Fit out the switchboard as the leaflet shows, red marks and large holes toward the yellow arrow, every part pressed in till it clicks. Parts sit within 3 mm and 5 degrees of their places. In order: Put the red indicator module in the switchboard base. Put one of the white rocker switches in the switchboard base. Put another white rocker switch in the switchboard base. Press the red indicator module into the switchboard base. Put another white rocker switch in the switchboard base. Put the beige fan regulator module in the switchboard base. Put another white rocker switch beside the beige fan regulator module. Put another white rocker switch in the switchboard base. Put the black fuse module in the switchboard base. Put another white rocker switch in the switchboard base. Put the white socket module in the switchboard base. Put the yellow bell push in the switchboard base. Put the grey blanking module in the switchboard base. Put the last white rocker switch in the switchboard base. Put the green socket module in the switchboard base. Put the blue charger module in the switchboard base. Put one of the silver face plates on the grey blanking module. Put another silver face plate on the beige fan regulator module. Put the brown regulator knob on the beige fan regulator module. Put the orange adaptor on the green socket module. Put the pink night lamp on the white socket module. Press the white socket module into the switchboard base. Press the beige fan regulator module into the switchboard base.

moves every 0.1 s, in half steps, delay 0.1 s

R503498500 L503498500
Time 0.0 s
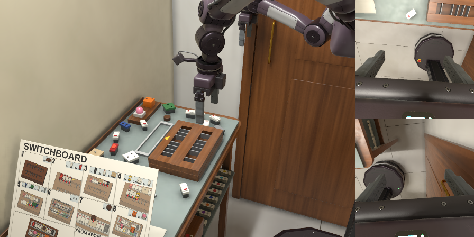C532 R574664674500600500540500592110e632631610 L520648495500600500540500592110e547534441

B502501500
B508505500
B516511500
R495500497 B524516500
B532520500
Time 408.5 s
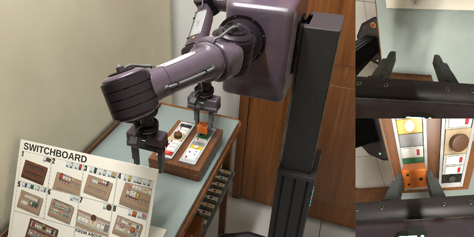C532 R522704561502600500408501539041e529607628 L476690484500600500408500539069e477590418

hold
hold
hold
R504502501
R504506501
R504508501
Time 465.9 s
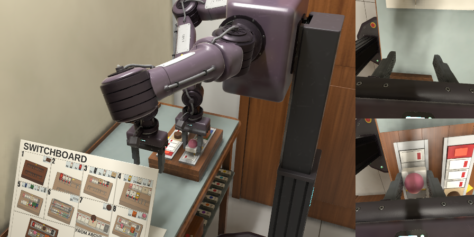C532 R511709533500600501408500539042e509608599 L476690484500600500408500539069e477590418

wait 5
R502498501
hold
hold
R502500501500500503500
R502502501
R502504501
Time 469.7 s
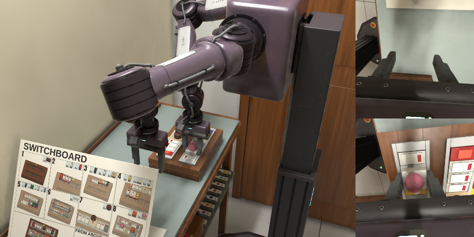C532 R511712533500600501408500539043e509609598 L476690484500600500408500539069e477589418

hold
R504500501499500502497
hold
hold
hold
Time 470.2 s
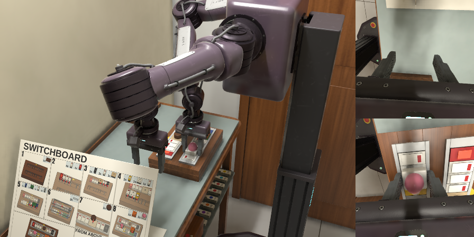C532 R510712533499600500408499539053e509609599 L476690484500600500408500539069e477589418

R504498501500500500497
hold
hold
R502500501502500501509
hold
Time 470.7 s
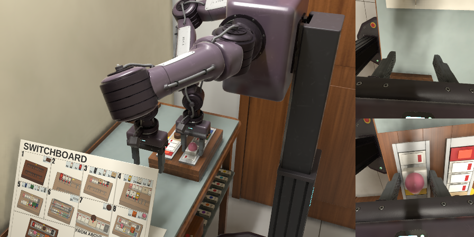C532 R511712533499600501408499539050e509609598 L476690484500600500408500539069e477589418

R502498501500500500497
hold
hold
R503500500
hold
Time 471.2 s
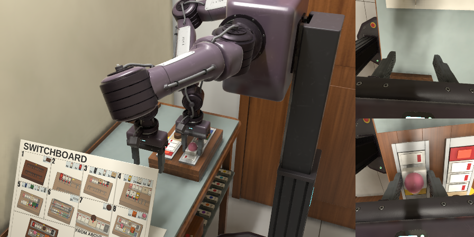C532 R511712533499600501408499539047e509609598 L476690484500600500408500539069e477589418

hold
hold
R502498501500500500497
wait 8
R504502501
hold
R503502502
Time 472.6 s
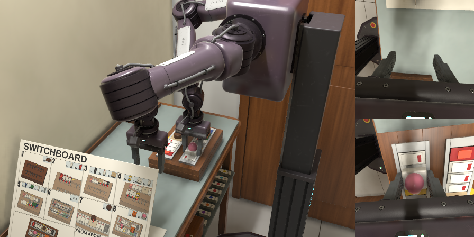C532 R511712533500600501408499539043e509609598 L476690484500600500408500539069e477589418

R503504502
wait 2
R503506502
R503508502
R503512502
R502514501
R503518502
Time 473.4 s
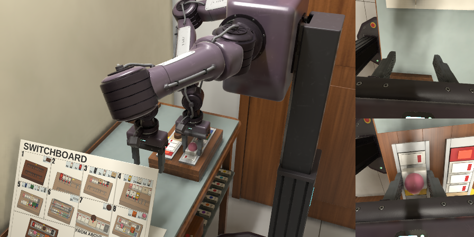C532 R511712533500600500408500539043e509609599 L477690484500600500408500539069e477589418

R503522502
R503524502
R503526502
R503528502
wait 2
R503522502
R503518502
R502512501
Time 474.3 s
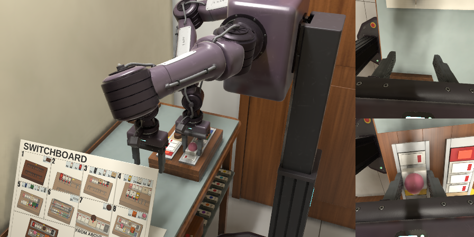C532 R511712533500600500408500539043e509609599 L477690484500600500408500539069e477590418

R502506501
R502502501
R503498502
R503496502
hold
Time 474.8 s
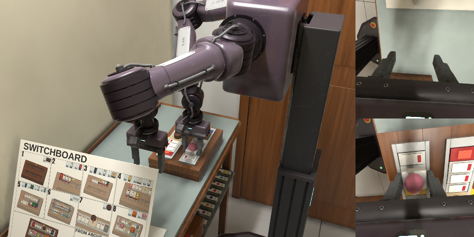C532 R511712533500600501408500539044e509609599 L476690484500600500408500539069e477590418

hold
hold
R503500500500500500497
R503500500500500500496
R502500501500500500509
hold
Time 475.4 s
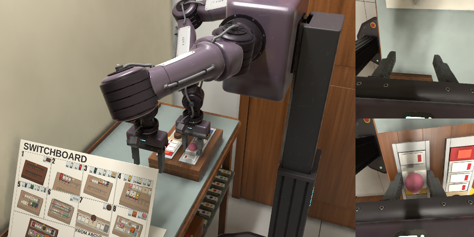C532 R511712533500600501408499539042e509609598 L476690484500600500408500539069e477589418

R502500501499500502497
hold
R503500502500500500500
R503500502500500500509
R502500501500500500497
R502500501500500500496
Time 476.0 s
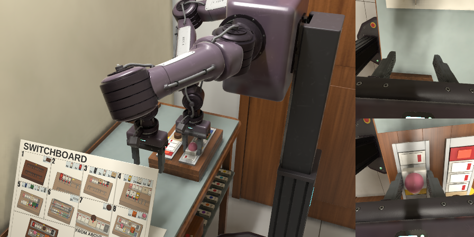C532 R511712533499600500408499539041e509609599 L476690484500600500408500539069e477589418

R502500501500500500509
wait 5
R502498501
hold
hold
hold
R503496502
hold
hold
R503498500500500500514
hold
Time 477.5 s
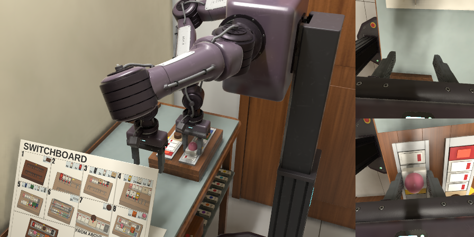C532 R511712533499600500408499539042e509609599 L476690484500600500408500539069e477589418

hold
hold
hold
hold
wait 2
R508492513
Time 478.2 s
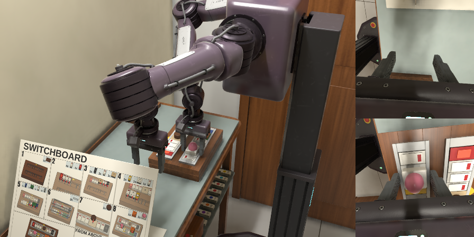C532 R511712533500600500408499539056e509609599 L476690484500600500408500539069e477589418

R514486525500500497500
R520490541e510482537
R525498555500500500500
R526498560
R529498560
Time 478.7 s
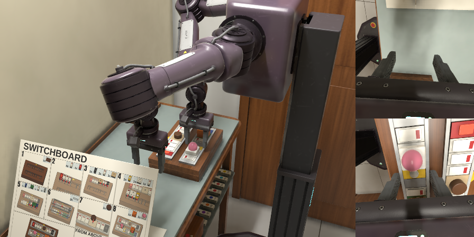C532 R516710545500600500408500539056e513605610 L476690484500600500408500539069e477590418

R526498556
R527500551500500500497
R521502540500500500496
R513504529500500500509e515490520
R510504524
